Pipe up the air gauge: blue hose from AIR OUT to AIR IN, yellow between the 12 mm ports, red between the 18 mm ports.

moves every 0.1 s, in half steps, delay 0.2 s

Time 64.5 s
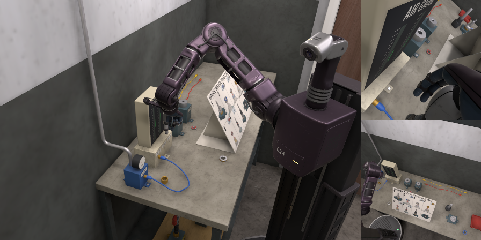C533 R486669495488598482537521591026t512520605i520559606m505559605r492534556l482533550e526582513

hold
hold
hold
hold
B496496501
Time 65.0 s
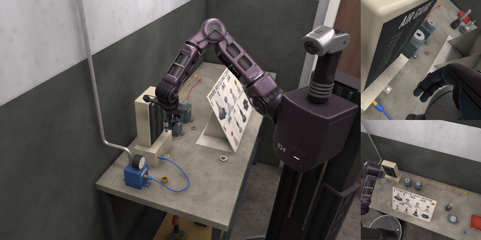C533 R486667496488598482537521591026t512520605i520559606m505559605r492534556l482533550e525579513

B489488503
B480478505
B472470506
B465463507
B459457509
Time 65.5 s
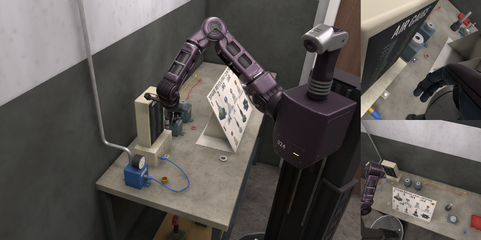C533 R487667502488598483536520591026t512520605i520559606m505559605r492534556l482533550e526579519

R502498501 B456454510
B455453510
B456453510
B458455510
B463461508
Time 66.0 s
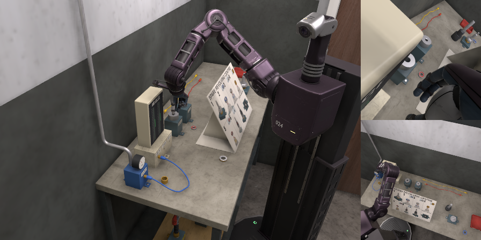C533 R492667527489598482533521592026t512520605i520559606m505559605r492534556l482533550e531579546

R500500494500500500500 B468466507
B475473506
B483482504
B492492502
hold
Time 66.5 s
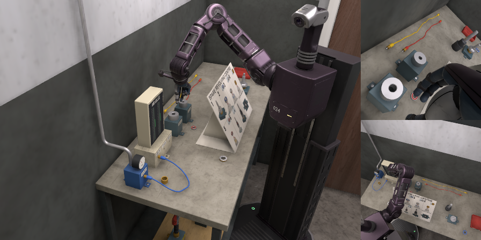C533 R496667552489598481531521593026t512520605i520559606m505559605r492534556l482533550e534579570

R500498492
hold
hold
hold
hold
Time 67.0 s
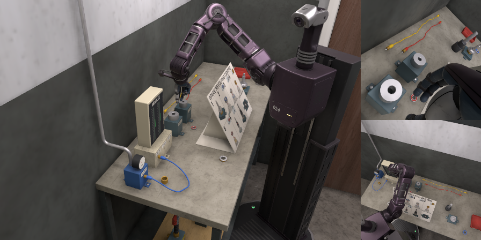C533 R496667552490598481530521593026t512520605i520559606m505559605r492534556l482533550e534579573

hold
Rt501504500i498505500m498504500
Rt503519498i498514501m498511501
Rt504524494i498515500m499512501
Rt504523493i499515500m500512501
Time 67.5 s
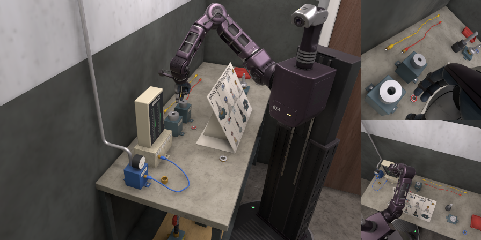C533 R496667552490598481530521593026t513522605i519562606m504561605r492534556l482533550e534579573

Ri500510499m500512499
Rm500510499
hold
hold
hold
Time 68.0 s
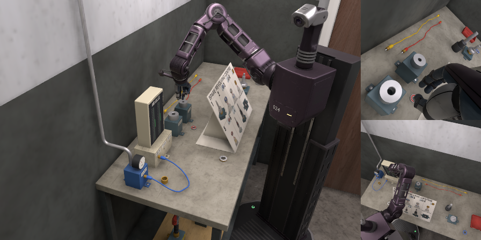C533 R496667552490598481530521593019t517548598i518580606m503580606r492534556l482533550e534579573

R498502514502490501500
R495506532502480499500
R494508546504472499500
R492510554504466501500
R490512558506464502500
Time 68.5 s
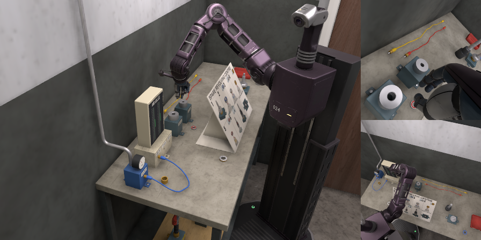C533 R495667555491598481524520595020t517548598i518581605m503581605r492534556l482533550e535580575

R492514560506464502500
R492514558506462502500
R490516558506462502500
R490516558506462502500
R491518556506464502500
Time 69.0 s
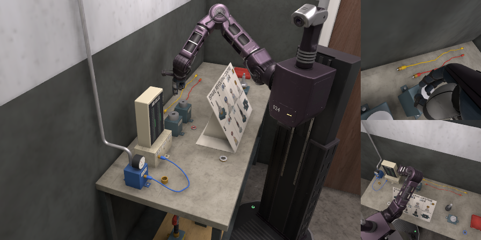C533 R492671572497599483489516598020t517548598i518581605m503581605r492534556l482533550e540583585

R492520554505464504500
R492524552505464504500
R492526552505464504500
R492528552505464504500e508510515
R490532551505462504500
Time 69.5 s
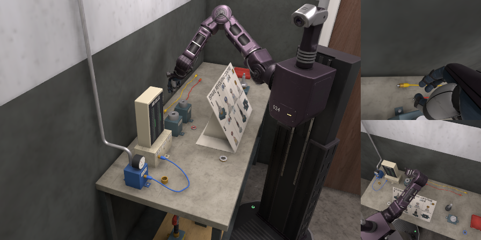C533 R490677587500599487457512589020t517548598i518581605m503581605r492534556l482533550e546585593

R491534549505464504500
R491538549505464505500
R491544547503464505500
R492550543503464505500
R494552538503466505500
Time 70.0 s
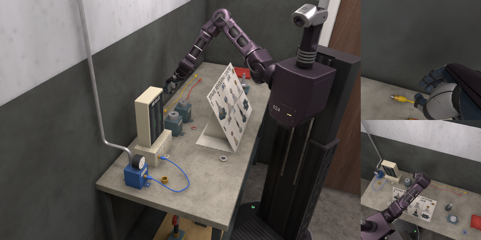C533 R487685599501600491432507573020t517548598i518581605m503581605r492534556l482533550e547590598

R495554528503470505500
R497552520503476505500
R499544512501482502500
R500534506501488502500
R499518502501494502500
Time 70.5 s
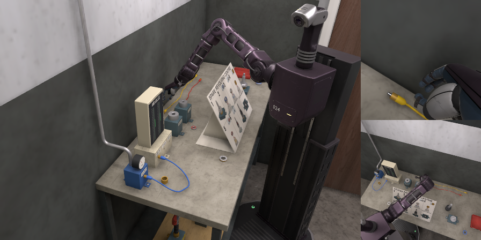C533 R485701609500600493413503549020t517548598i518581605m503581605r492534556l482533550e548602605

hold
R502500499500500500500
hold
R501502496
R495518488500498500500
R493536481500494500500
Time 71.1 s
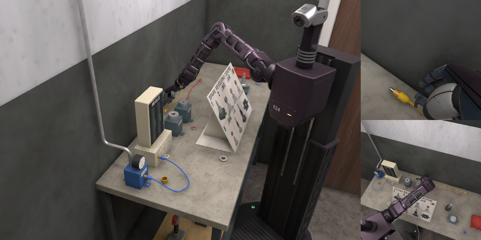C533 R485704610499600493411503545020t517548598i518581605m503581605r492534556l482533550e548607607

R492542483
R495540488500496500500
R500530494
R501522498
R501510498
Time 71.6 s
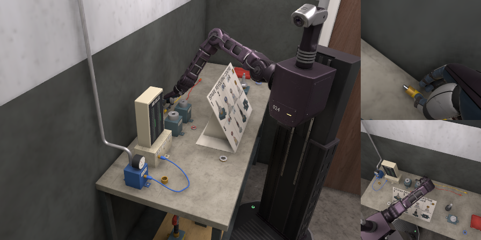C533 R484713607500600492409503542020t517548598i518581605m503581605r492534556l482533550e546614608

hold
hold
hold
Rt495474507i502489500m502488500
hold
Ri501490500m501488500
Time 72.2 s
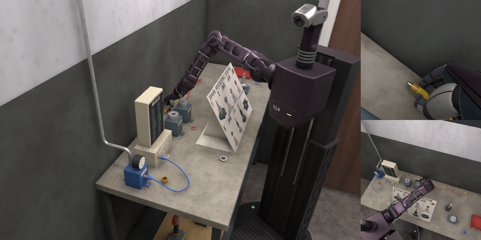C533 R484715607500600493409503542020t517548598i518580605m504581605r492534556l482533550e545617608

Ri500489500m500488500
Rt500497500i500488500m500488500
Ri500489500m500492500
Rt501507498i500499499m500498499r500500499l500500499
Rt500500501i500497500m500497500r499500500l501500500
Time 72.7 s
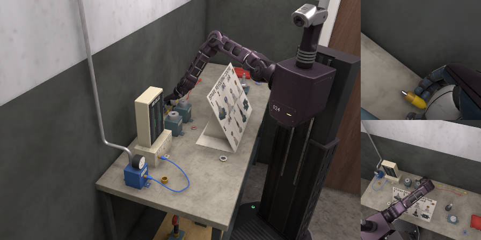C533 R484715607500600493409503542027t512523605i520563606m505562606r492534556l482533550e545617608

Rt501507498i500495499m500495498r500500499l501500499
Rt501515495i499488498m500489497r500500498l500500498
Rt500497500i500499500m500499500r500500501l500500501
Rt499492502r500500501l500500501
Rt499490503i501504501m500503502
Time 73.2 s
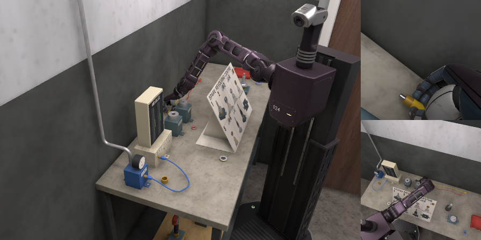C533 R484715607500600493409503542009t514531602i519553604m505553604r492534554l482533549e545617608

Rt499495501m500502501
R501500498t500499500
R501502498
R500502500
R500502500
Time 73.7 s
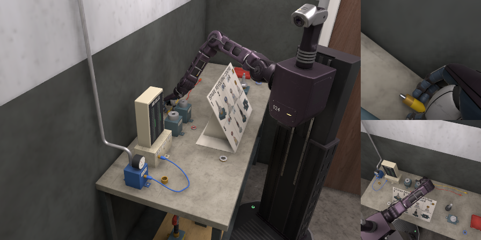C533 R484715607500600493409503542022t512522605i520557606m505557606r492534555l482533550e545617608

R501504498
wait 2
Rt500505500i500494500m500496500
hold
Rt500505500i500494500m500496500
Rt500505500i500494500m500496501
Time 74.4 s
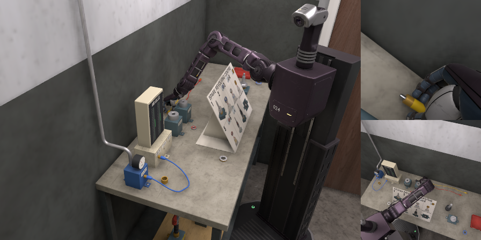C533 R483716607499600493409502542017t513524605i520554606m505555605r492534555l482533550e545618608

Rt500505500i500494500m500496501
Rt500502499i499498499m500501500
Rt501509497i498496498m500498498r500500499l500500499
Rt502516494i498493497m500495497r500500497l500500498
Rt502519493i498491497m500492497l501500498
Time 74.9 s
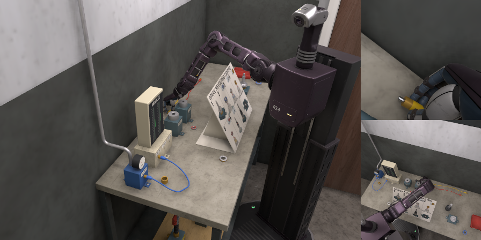C533 R483716607499600493409502542011t512526605i521549606m505551606r492534555l482533550e545618608

Ri498491496l501500498
Ri498490496m499492497r500500498l501501498
Rr500500498
Rr500500498l500500498
hold
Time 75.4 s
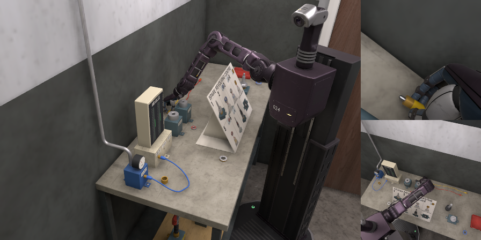C533 R483716607499600493409503542009t512529604i520549605m505551604r492534552l483533547e545618608

Rr500500498l500500498
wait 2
R505472497501504498500t503522491i498488496m500490496r500501498l500501499
R508442494501508498500t504524490i498487495l500501499
R511414491499512498500m499489495
R515402490497518495500r500501499l500501499
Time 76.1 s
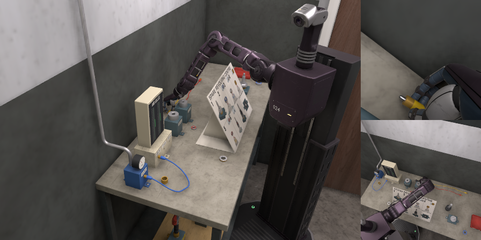C533 R484714607500600493410503543008t512529604i520549605m505551605r492534549l482534544e545616608

R521402491497526495500
R527412491496532493500
R530426489494534492500
R528444489494534492500e501434457
R530460489493536494500e500450463
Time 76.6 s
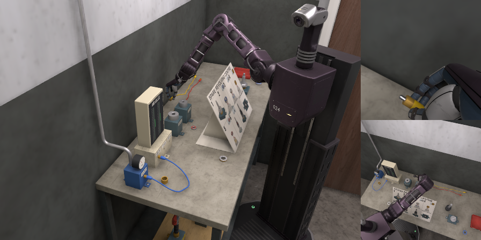C533 R487693605501600491418506556008t512529604i520549606m504551605r492535547l482535543e550594602

R532470490493536494500e502462469
R534476489493536494500
R534482489493536494500
R532488488493534494500
R532494490493534496500
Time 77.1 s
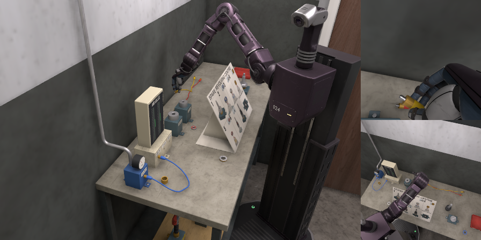C533 R496681603503599484443515581008t512529604i520549606m504551605r492535547l482535543e552581594

R534498491493534496500
R532500490493532496500
R528502489493528496500
R524504490494522498500
R519504493496516499500
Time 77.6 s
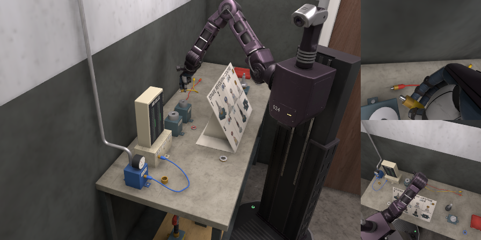C533 R505679600501597477470522593008t512529604i520549606m504551605r492535547l482535543e553578592

R514502495498512499500
hold
R503500497
hold
hold
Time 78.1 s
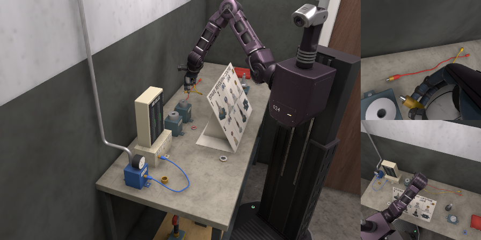C533 R509680599498596474484526595008t512529604i520549606m504551605r492535547l482535543e554577592

hold
B504504500
R501498498500502500500 B510512500
B518521500
B525529500
R500498492 B532537500
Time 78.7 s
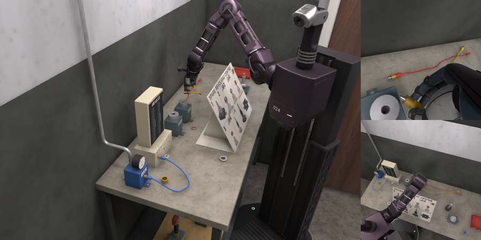C533 R508680596498596473485526595008t512529604i520549606m504551605r492535547l482535543e554577589

B536542500
B540547501
B543550501
B544551500
B545552500
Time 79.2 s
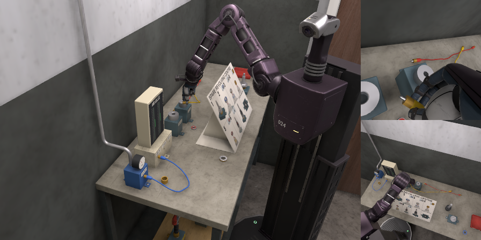C533 R506680571498596474484526595008t512529604i520549606m504551605r492535547l482535543e551577563

Rt502524490r499501499 B543550500
B540547500
B537543500
B531536501
B525529501
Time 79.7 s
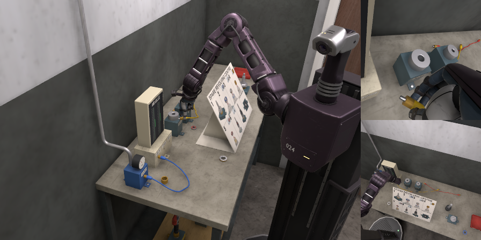C533 R502680535498596474484526595008t512529604i520549605m504551605r491536547l482535543e547577528

B518521500
B511513500
B504505500
hold
hold
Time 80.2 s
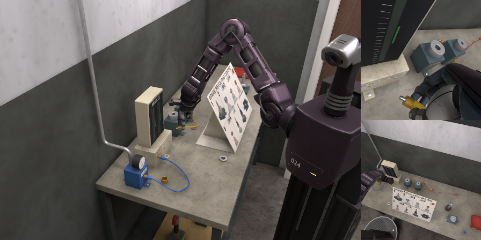C533 R500680516498597474484525595008t511529604i520549605m504551605r491536547l482535543e545578510

hold
hold
hold
Rt504524489i497487494m500488494
hold
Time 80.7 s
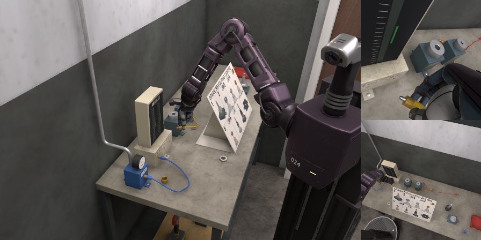C533 R500680517498596474484526595008t511529604i520549605m504551605r491536547l482535543e545577509

hold
hold
hold
R494502492502510501500
R487504486504520501500
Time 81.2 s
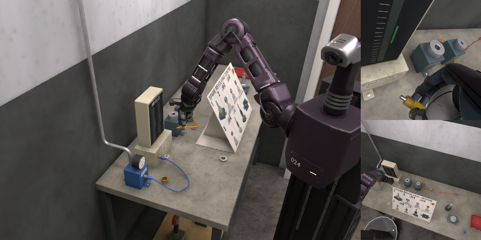C533 R500680517498596474484526595008t512529604i519549605m504551605r491536547l482535543e545577509

R485500479510528501500
R486498475515534500500
R487502474519534499500
R488512476521532498500
R486526482521532498500
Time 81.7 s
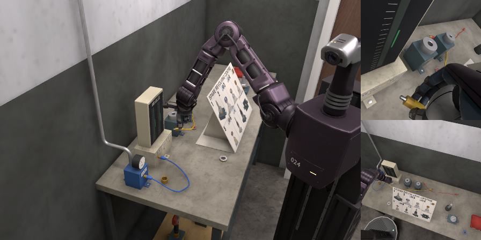C533 R497680514493598481503519598008t512529604i519549605m504551605r491536547l482535543e539579506

R483540485520532495500
R480556488520532495500e426568476
R480568490518530495500e428580474
R483572493516528494500
R488568497512524495500
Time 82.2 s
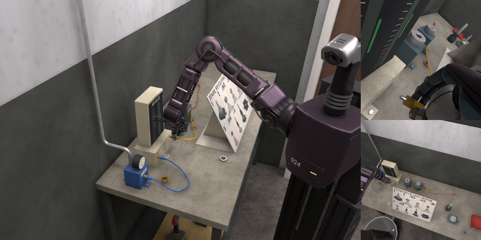C533 R492690510495600504534498594008t512529604i519549605m504551605r491536547l482535543e523589500

R494554500509518496500
R496538501505512497500
R498518499
hold
R502500499
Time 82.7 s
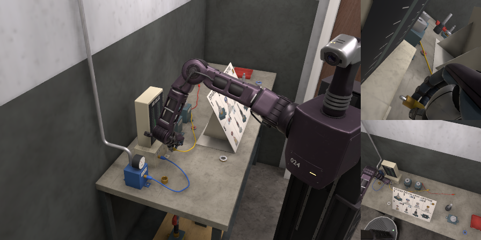C533 R489705510501599513549488586008t512529604i519549605m504551605r491536547l482535543e511607495

hold
hold
R502498501502500501500
R500498500
R498504501502502501500
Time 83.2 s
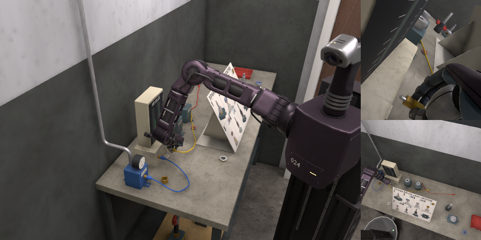C533 R489705510500599513549489586008t512529604i519549605m504551605r491536547l482535543e511608495

R493508502501506502500
R496508501
R498502499
hold
R502498499
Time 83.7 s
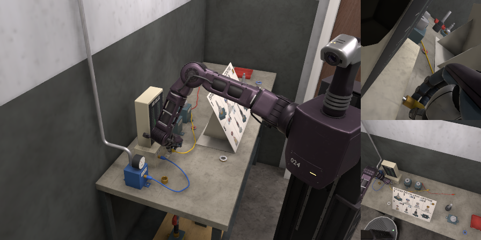C533 R488707511500599514552488585008t512529604i519549605m504551605r491536547l482535543e510610494

Rt504523490i498487495
hold
R500498500
R498498499499498502500
R496500501
R496500501500498500500
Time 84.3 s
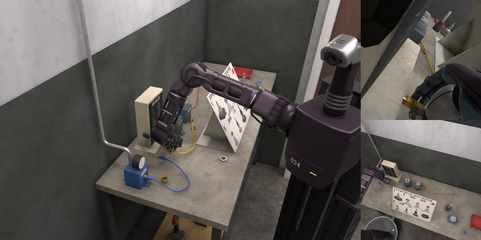C533 R488707511500599514551488585008t512529604i519549605m504551605r491536547l482535543e510610494

R493500502
R493498502
R493498502
R493498502
R493500502
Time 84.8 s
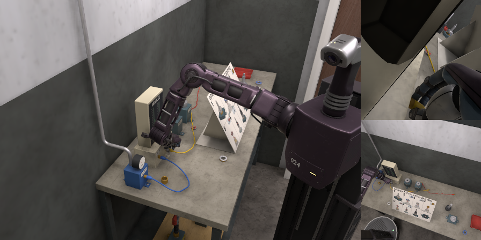C533 R486707511499599514550489586007t511529604i519548605m504551605r491536547l482535543e510610494

R491500502t505523490m500490496
R501500498500500500500
hold
hold
hold
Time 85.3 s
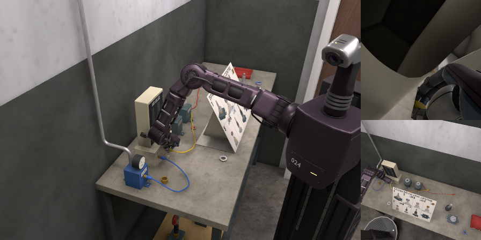C533 R485707512499599514550488586005t509530604i519547605m504550605r491536547l482535543e510611494

hold
hold
R501498498t506527488i498485494m500487494
R501496498t507532483i497482492m500484491
R500494500
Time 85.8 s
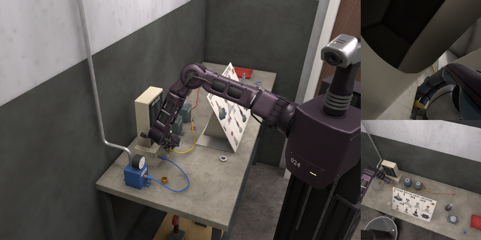C533 R485707512499599514550488586007t510530604i519548605m505551605r491536547l482535543e510611494

R496496499499502502500
R492498498501506502500
R488498497501508502500
R488498499499508502500
R486498498499508502500
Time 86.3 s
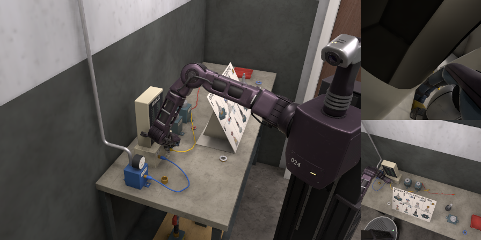C533 R486707512499599514552489585007t510530604i521548605m509551605r491536547l482535543e510611494

R484498498499506502500t510532483m495482491
R484498498499504502500
R484498498499504502500e495500488
R482498499t513531483i495482491m496481490e493498481
R482498499e492500483
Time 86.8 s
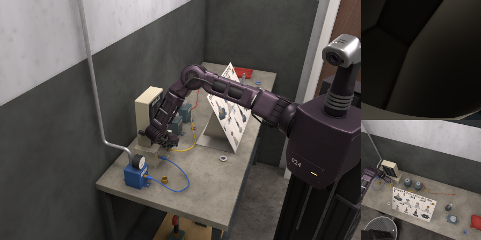C533 R484706512500599514558489581006t507531603i521548606m508552605r491536547l482535543e510613494

R484498500501498502500t515531483e494502490
Re497500495
R486500496t516531483m495480489
hold
R497500497500500500500t517532482i492483492
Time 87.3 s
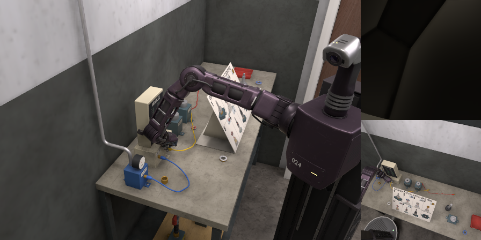C533 R483706512500599514559489580005t506531603i524546605m509552605r491536547l482535543e508612491

R499500498
Rt518532481i493482491m498481489
hold
R500500500
Rt518533481m500483491
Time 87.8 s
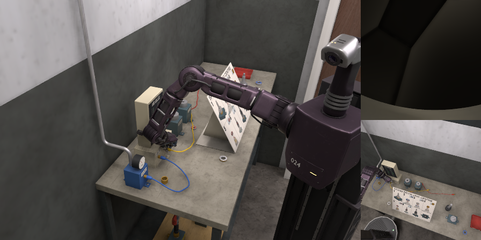C533 R483706512500599514559488580006t507531603i520548606m505551605r491536547l482535543e508612491

hold
R502498499t516534480m501485491
Rm503486492
R502500501
hold
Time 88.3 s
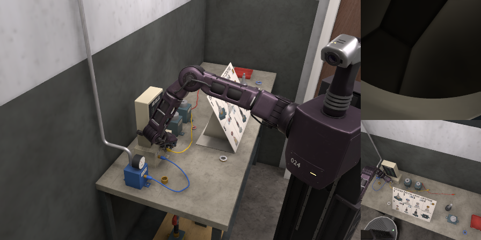C533 R483706512500599514559489580007t511529604i519548606m501550605r491536547l482535543e508612491

Rt510525489i498486494m500489495
Rt503508498i500496499m499497499
Rt500499500i500501500m499501500
Rt500497500i500503500m499503500
Rt501494500i500506500m500505500
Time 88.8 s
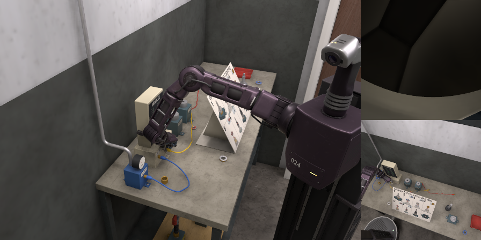C533 R483706512500599514559489580008t512529604i519549606m504551605r491536547l482535543e508612491

R502498499i500507499m501506499r500500501l500500502
Rt502496500i500504500r500498505l500498504
Rm501499500r500499504l501497504
Rt502499500i501500500r500499506l501498504
Ri501499500r500499504l500500503
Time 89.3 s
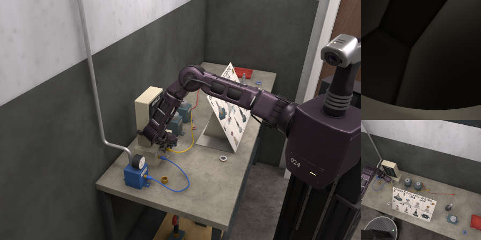C533 R483706512500599514559489580021t512523605i519556605m504558605r491535548l481535544e508612491

Rm501499500r500499504
R496500499500496500500t501500500r500500502l500500502
R494500498498492499500r500500501
R499498498498492499500
R502498499498492499500t501500500
